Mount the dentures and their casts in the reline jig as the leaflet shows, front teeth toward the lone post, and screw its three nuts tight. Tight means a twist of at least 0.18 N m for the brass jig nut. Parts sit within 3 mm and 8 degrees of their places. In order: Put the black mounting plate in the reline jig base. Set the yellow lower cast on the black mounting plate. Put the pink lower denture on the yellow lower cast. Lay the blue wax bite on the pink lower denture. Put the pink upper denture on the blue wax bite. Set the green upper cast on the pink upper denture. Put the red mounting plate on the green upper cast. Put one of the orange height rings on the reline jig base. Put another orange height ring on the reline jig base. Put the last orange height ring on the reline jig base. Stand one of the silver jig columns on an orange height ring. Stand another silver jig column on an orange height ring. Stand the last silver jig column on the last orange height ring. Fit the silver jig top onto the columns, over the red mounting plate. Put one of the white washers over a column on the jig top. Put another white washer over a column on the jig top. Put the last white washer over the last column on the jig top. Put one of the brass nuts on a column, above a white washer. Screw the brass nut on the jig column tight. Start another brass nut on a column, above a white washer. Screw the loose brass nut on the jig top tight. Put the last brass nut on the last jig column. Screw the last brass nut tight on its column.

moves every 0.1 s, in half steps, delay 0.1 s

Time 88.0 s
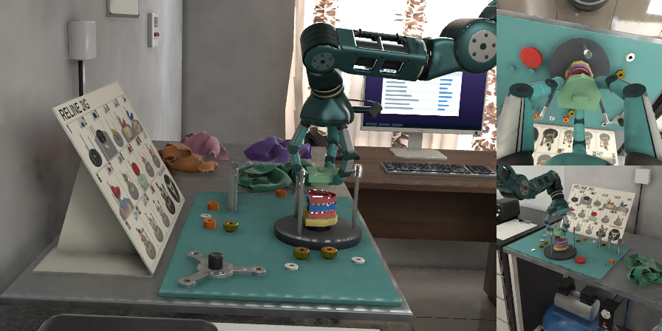C513 R538565523500600500461500408056t500464652i532518652m469518652e596504514

R502530502
R502522502t500511497m516492495
R502514500
R502510498m516492495
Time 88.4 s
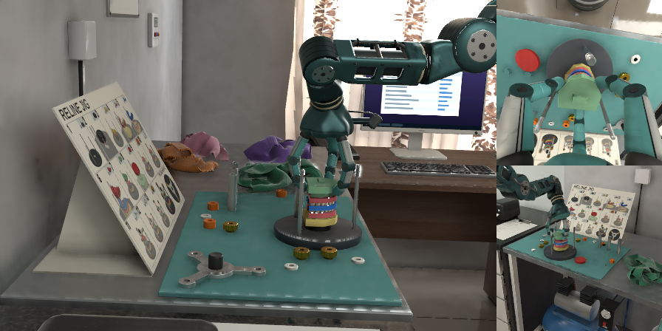C513 R538571524500600500460501408056t500464652i532518652m469518652e596504514

R500506498m516492495
R500502500m516492495
Rm516492495
Rm516492495
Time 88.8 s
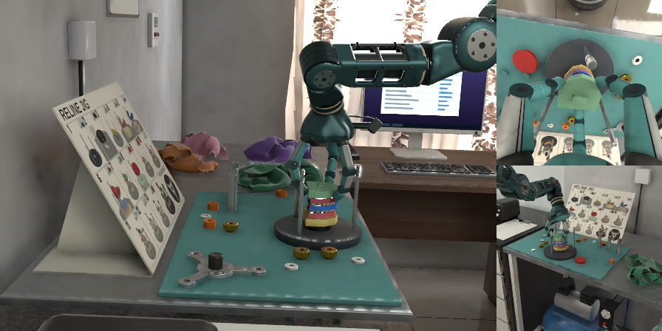C513 R538572523500600500460500408056t500464652i532518652m469518652e596504514

Rm516492495
R500500500m516492495
Rt500506499i492495498m508496498
R500500500500502500500t500501500i499500500m501500500
Rt500499500i501500500m499500500
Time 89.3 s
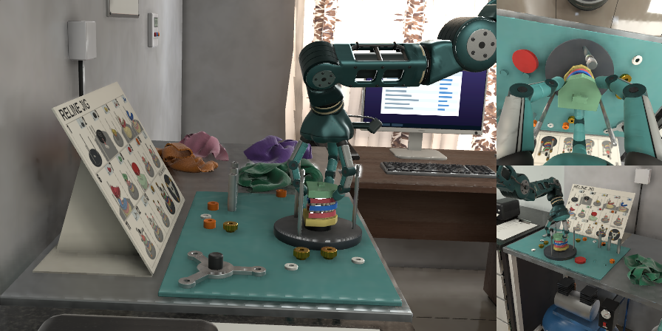C513 R538572523500600500460500408056t500464652i532518652m468518652e596504514

Rt500498500i501501500m499501500
Rt500498500i501501500m498501500
Rt500497500i502501500m498501500
R500488500500490500500t500494500i505503500m495503500
R500464500500474500500
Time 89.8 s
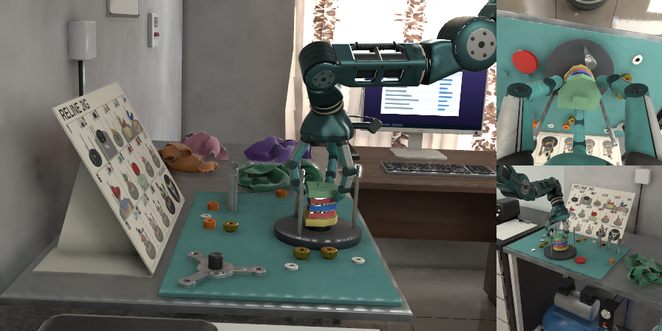C513 R538572523500600500460500408063t500461652i534520652m466520652e596504514

R500438504500460500500
R502414510500452500500t500498500
R506414534500454500500
R511436568500462500500
